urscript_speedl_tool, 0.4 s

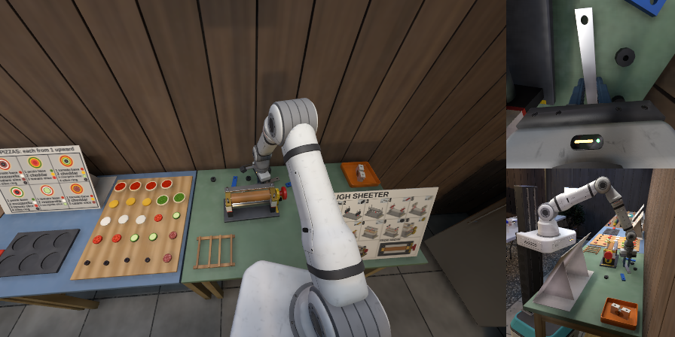R 38 797 577, 0 100 0, -38 0 93, 21. Base. Camera 810, 0 76 65, 100 0 0

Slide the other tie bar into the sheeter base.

speedl(in_tool([0.004, -0.003, -0.102, 0.00, 0.00, 0.08]), a=5)
rq_move(254)
set_base([0.000, 0.000, 0.000])
